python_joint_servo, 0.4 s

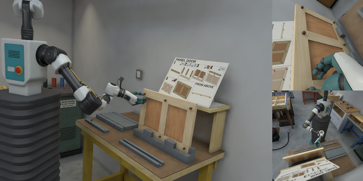R joints -15 48 108 -26 -79 -157, 397 -586 287, 84 -54 -1, -47 -73 -51, 25, tips 15 27 124, 24 67 125, 6 67 126, -10 40 66, -21 39 59. Torso joints 460. Base. Camera -1019 -1048 607, 92 34 -19, 36 -93 8
arm.servo_j([-0.258, 0.846, 1.892, -0.446, -1.380, -2.734])
arm.gripper.move(0.025)
arm.move_thumb(0.015, 0.027, 0.124)
arm.move_index(0.024, 0.067, 0.125)
arm.move_middle(0.006, 0.067, 0.126)
arm.move_ring(-0.010, 0.040, 0.066)
arm.move_little(-0.021, 0.039, 0.059)
torso.move(0.460)
base.move(0.000, 0.000, 0.000)

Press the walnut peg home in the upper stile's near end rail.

arm.servo_j([-0.280, 0.855, 1.917, -0.441, -1.406, -2.725])
arm.gripper.move(0.035)
arm.move_thumb(0.015, 0.019, 0.125)
arm.move_index(0.024, 0.070, 0.125)
arm.move_middle(0.006, 0.070, 0.126)
arm.move_little(-0.021, 0.040, 0.060)
